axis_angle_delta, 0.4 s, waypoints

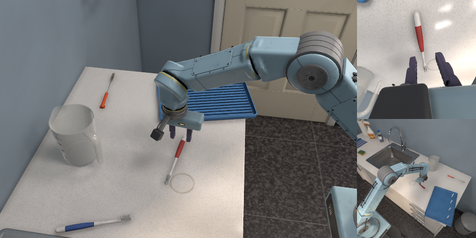R 649 -127 988, 0 0 -100, -99 13 0, 36. Camera 542 532 1708, 10 -70 -70, -99 -15 1

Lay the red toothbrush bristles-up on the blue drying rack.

position: -0.4 0.1 -6.5; rotation: 0.09 -0.43 -0.90 1.1
